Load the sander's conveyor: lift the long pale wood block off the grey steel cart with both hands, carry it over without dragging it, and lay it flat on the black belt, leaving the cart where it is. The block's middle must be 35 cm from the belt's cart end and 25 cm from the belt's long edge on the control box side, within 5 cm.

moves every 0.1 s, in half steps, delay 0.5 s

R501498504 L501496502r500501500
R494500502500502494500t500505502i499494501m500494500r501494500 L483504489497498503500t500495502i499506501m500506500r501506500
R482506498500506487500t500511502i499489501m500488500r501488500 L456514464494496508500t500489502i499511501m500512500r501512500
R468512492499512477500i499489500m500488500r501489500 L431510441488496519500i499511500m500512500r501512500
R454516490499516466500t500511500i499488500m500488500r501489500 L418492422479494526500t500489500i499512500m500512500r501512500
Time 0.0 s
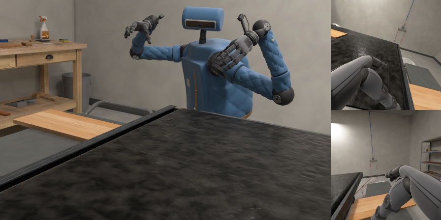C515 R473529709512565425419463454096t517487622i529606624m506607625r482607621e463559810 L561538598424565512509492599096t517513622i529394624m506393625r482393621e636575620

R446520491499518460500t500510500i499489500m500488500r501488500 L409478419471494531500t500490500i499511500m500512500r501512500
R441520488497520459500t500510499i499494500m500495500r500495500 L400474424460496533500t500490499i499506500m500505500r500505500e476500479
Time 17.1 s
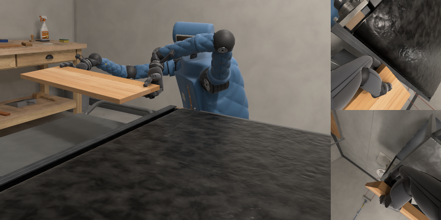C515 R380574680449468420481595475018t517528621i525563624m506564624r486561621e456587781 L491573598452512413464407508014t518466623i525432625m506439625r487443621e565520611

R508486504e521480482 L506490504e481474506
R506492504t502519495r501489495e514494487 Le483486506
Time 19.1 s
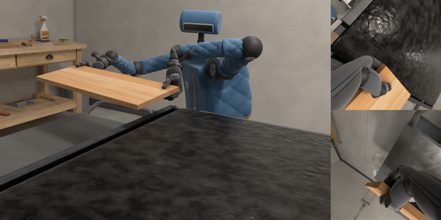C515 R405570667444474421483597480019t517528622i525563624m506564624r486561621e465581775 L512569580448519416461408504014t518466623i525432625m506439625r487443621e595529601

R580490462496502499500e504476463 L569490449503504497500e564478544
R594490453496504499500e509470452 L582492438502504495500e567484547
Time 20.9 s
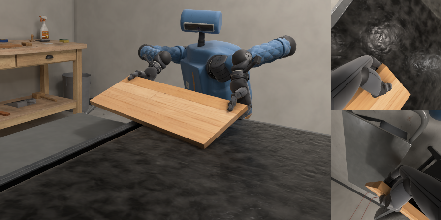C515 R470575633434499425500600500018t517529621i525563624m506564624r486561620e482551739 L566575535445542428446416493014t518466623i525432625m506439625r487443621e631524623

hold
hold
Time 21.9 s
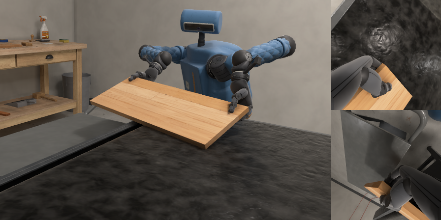C515 R471575633434499425499600499018t517529622i525563624m506563624r486561620e482552739 L567576535445543428445417492015t518466623i525432625m506439625r487443621e630524623

R503482503493498498500e501484497 L460494543496506520500t499512500i501494499m500491498r499485500
R503480503495498498500e502484499 L459496546494510525500t499513500i501491499m500489498
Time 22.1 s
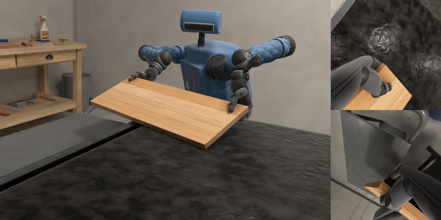C515 R470576633434499425499600500018t517529622i525563624m506563624r486561619e482552739 L566575535445543428445417492018t518467623i526428625m506435626r486442621e630524623

R501482504495500498500e502494495 L462498545495512527500m500491499r499489499
R499484504497500497500e501496497 L467498539495510527500i500498500m500495499
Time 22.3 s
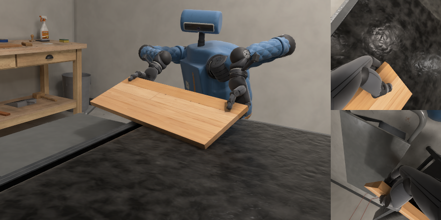C515 R470575633434501425501600500018t517529622i525562624m506563624r486561619e482550738 L563573538445542428446416493022t518468623i526426625m506433626r486439621e630523624

R499486504497500497500t504520495i499483493m500488495e501500496 L468498536495512527500t500502501m500498500r500498500
R499486504495500498500 L468498536495514527500i500503501m500501501
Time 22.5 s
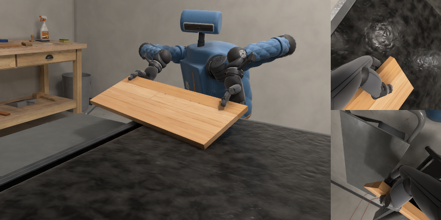C515 R470574633434501425502600500017t516529622i525562624m506563623r486561619e483548739 L559573542440537429452412495033t518474623i526421625m506428625r486433622e632524625

Rt505524493i498480492m500485494 L470500536496514525500i500505501m500503501
L470498536496514525500i499506501m500505501
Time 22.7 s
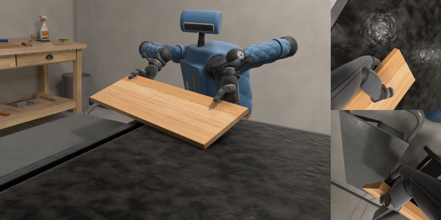C515 R471572633434502425503600500016t516528622i525560623m506562623r486561619e483546739 L554573547434528431461408499048t517481623i527414624m506420624r485425621e635526627

L467498539494516525500i499506500m500505500
L464498544494518525500i499506500m500505500
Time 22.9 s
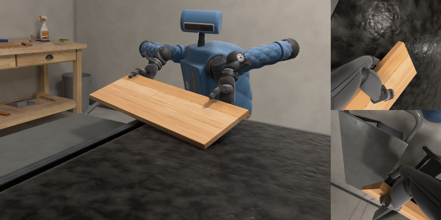C515 R471572633434503425505600500016t516528622i525559623m506561623r486561619e483546739 L550573551428520433471404503051t517483623i527413624m506418623r485423621e637528628

L457498548496518525500i499506499m500505499
L452498552497518522500m500505499
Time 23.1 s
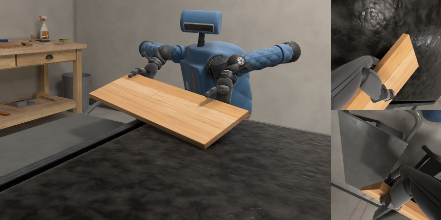C515 R471572633434503425505600499015t515528623i525558623m506561623r486561619e483546739 L546573554424512437481402506051t517484624i527414625m506419625r485422621e640531629

Rt506525492 L454498552497514516500i500505500
L459496548498510511500
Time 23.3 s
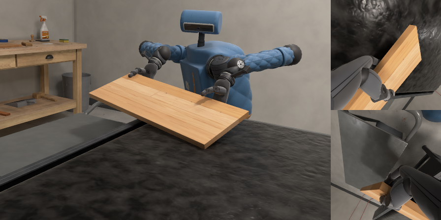C515 R470572633434503425505600499015t515528623i525558624m506561624r486561619e483546739 L542573558419503441491401508049t517484624i527415625m506420625r485423621e641535630

L468496536498506507500
L477496527
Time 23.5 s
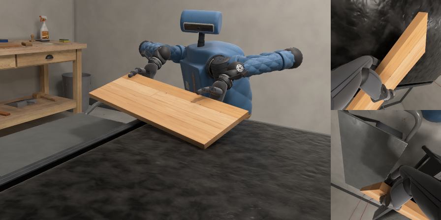C515 R470571633434503425505600499015t515528623i524558624m506560624r486561619e483546739 L538573564416494446501401510048t517484624i527417625m506421625r485423621e643538630

L489494517498502501500
L496494508
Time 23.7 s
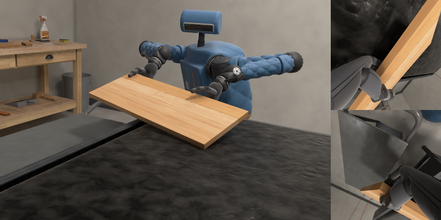C515 R470571633434503425506600499015t515528623i524558624m506560624r486561619e483546739 L532574569413488451508401511047t517484624i527418624m506423625r485423621e643543629

hold
hold
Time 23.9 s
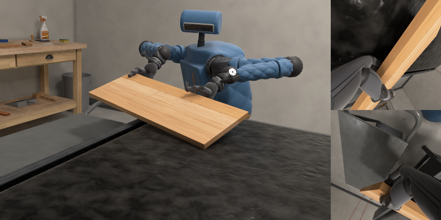C515 R470571633434503425505600499015t515527623i524558624m506560624r486561619e483546739 L528574573413485453511401511046t517484624i527419625m506423624r485423621e643547627

Rt507525492 L503494503t500498500i500502500m500501500r500503500
L504494505t500495500i500501500m500501500r500505500
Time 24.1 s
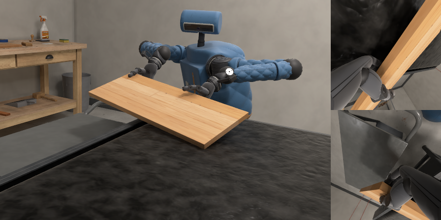C515 R470571633434503425505600499015t515527623i524557624m506560624r486561619e483546739 L527574575412485454511401512046t517484624i527419625m506424624r485423621e642548626

L504494507i500501500m500500501r500505500
L506494506t500495500i500501500m500501500r500506500
Lt500495500i500500499m500501500r500506500
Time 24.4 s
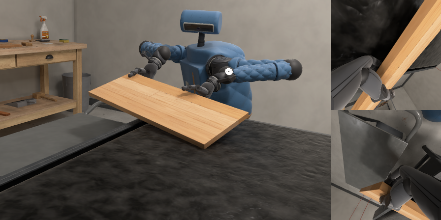C515 R470571633434503425505600499015t515527623i524557624m506560624r486561619e483546739 L527574575412485454511401512046t517484624i527419625m506424624r485423621e642548626

R501492504 L504496505t500495500i500500499r500501500
Lt500495499i500501500
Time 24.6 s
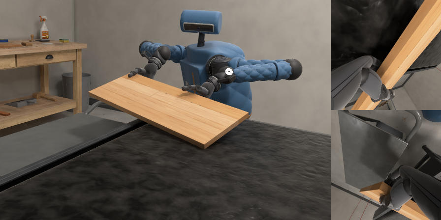C515 R470571633434503425505600499015t516527623i524557623m506560624r486561619e483546739 L527574575412485454511401512044t517482624i527419625m506423625r485425621e642548626

Lt500495500i500500501
hold
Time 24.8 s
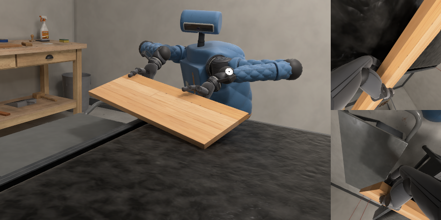C515 R470571633434503425505600499015t516527623i524557623m506560624r486561619e483546739 L527573576412485454511401512042t517479624i527418625m506422625r485428621e643548627

Rt507526491m500486493 Lt500497500
Lt500496500i500499500
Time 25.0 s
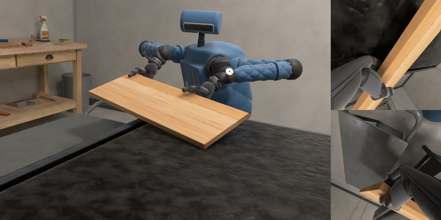C515 R470571633434503425505600499015t516527623i524557623m506560624r486561619e483546739 L527574576412485454511401512039t517476624i527418624m506422625r485429622e643548627

Lt500496500
Lt500496500
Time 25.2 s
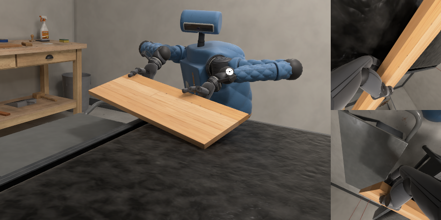C515 R470571633434502425505600499015t516527623i524557623m506560624r486561619e483546739 L527574576412485454511401512036t517473624i527418625m506422625r485428622e643548627

Lt500496500
Lt500496500
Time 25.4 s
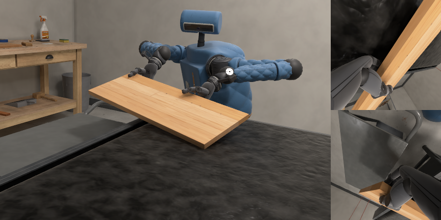C515 R470571633434502425505600499015t516527623i524557623m506560624r486561619e483546739 L527574576412485454511401512035t517471624i527417625m506422625r485428622e643548627

Lt500496500
Lt500496500
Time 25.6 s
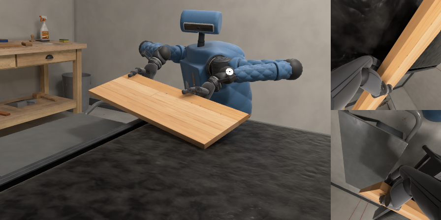C515 R470571633434502425505600499015t516527623i524557623m506560624r486561619e483546739 L527574576412485454511401512033t517468624i527416625m506422625r485428622e643548627

R501492504497498499500t507522493i499484493m500488495r500497499 Lt500496500
R501492504497492499500t506516495i499488495m500490496r500498499 Lt500496500
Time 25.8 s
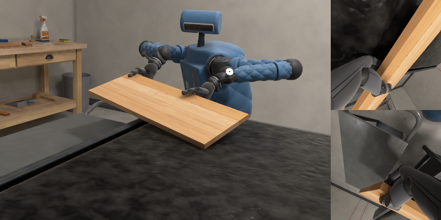C515 R470571633434502425505600499015t516527623i524557623m506560624r486561619e483546739 L527574576412485454511401512030t517466624i527416625m506422625r485428622e643548627

R500492506497484497500t505512497i499491497m500492497r500498500 Lt500497499i500502500m500503499r500497499
R498494507494476496500t504509498i500493498m500493497r500497499 Lt501488494i499508499m500506498
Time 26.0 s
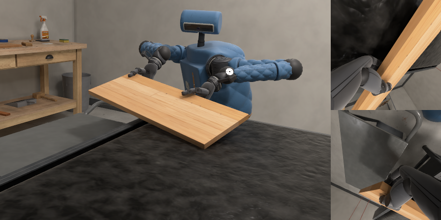C515 R470571633434502425505600499015t516527623i524557623m506560624r486561619e483546739 L527574576412485454511401512028t517463624i527416625m506422625r485428622e643548627

R498494505492470496500t503507498i500495498m500493497r500497499e472502531 Lt503477488i499515498m500510497
R498494507494466496500t502506499i500495499m500494498 Lt504473485i499519497m500512497r500503499
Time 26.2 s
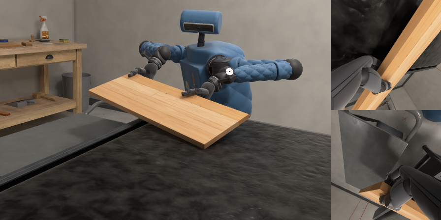C515 R470571633434502425505600499015t516527623i524557623m506560624r486561619e482546739 L527574576412485454511401512026t517461624i527416625m506422625r485428622e643548627

R498492507494466496500t501505499i500496499r500498500e474504534 Lt503480490i499516498m500511498
R498496505494466494500t501504499m500495498 L503492501t503478488i499518497m500512497r500504500
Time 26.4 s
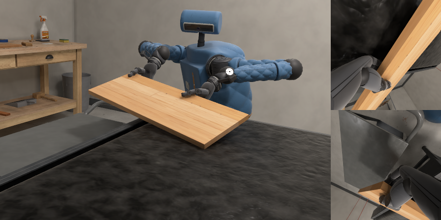C515 R470571633439503421506600499015t517527623i524558624m506560624r486562620e480547741 L527574576412485454511401512023t517459624i527416625m506422625r485427621e643548627

R498494505492466494500i500497499 Lt504477487i499519497m500513497r500502500
R499496504494466494500t500503500 Lr500500501
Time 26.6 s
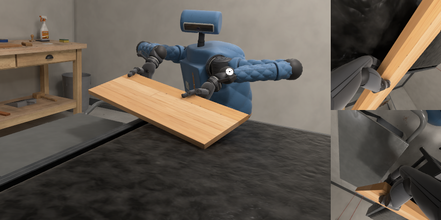C515 R470571633448502415507600498016t518527623i525558624m506560624r486562620e477547745 L527574576412485454511401512018t518454621i527418625m506422625r485425621e643548627

R499500504494468494500e487516517 Lr500499500
R497500503493468492500t500502500
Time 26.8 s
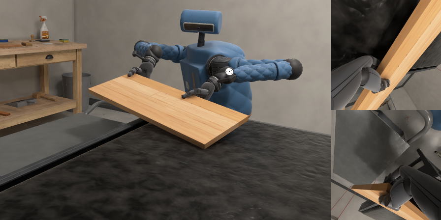C515 R470571633459501409509600497017t518527623i525559624m506561625r486562620e474547750 L527574576412485454511401511017t518453621i527418625m506422625r485427620e643548627

R497500503492468490500e493522504
R497500503490468491500 Lr500503500
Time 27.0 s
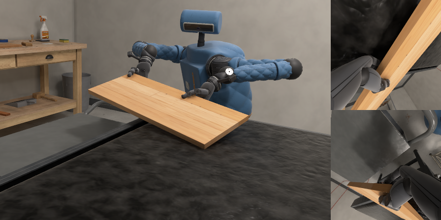C515 R470571633471500404512599496017t518527623i525559624m506561625r486562620e471549754 L527574576412486454510401511017t517454621i527419624m506423625r485428620e643547627

R498498505491468492500m500495498e500532494 L503492503
R499500504492472494500
